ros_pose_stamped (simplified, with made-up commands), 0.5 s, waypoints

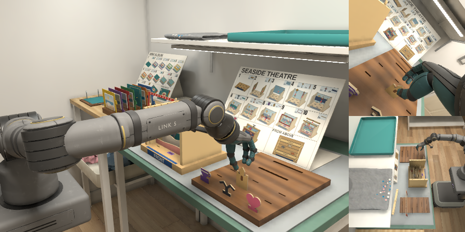R 515 -291 94, 15 1 -99, 99 0 15, 23, tips 13 22 104, 18 57 105, 4 57 105. Base. Camera -33 -779 445, 55 78 -29, 81 -58 -2
pose: {position: {x: 0.5152, y: -0.2914, z: 0.0941}, orientation: {x: 0.705, y: 0.706, z: 0.054, w: 0.050}}
gripper: {position: 0.0229}
thumb: {thumb_x: 0.0129, thumb_y: 0.0217, thumb_z: 0.1042}
index: {index_x: 0.0176, index_y: 0.0570, index_z: 0.1052}
middle: {middle_x: 0.0039, middle_y: 0.0574, middle_z: 0.1048}
base: {forward: 0.0000, left: 0.0000, turn_left: 0.000}

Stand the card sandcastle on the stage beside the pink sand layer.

pose: {position: {x: 0.5155, y: -0.2944, z: 0.0589}, orientation: {x: 0.705, y: 0.706, z: 0.048, w: 0.050}}
gripper: {position: 0.0230}
thumb: {thumb_x: 0.0132, thumb_y: 0.0218, thumb_z: 0.1042}
index: {index_x: 0.0176, index_y: 0.0575, index_z: 0.1053}
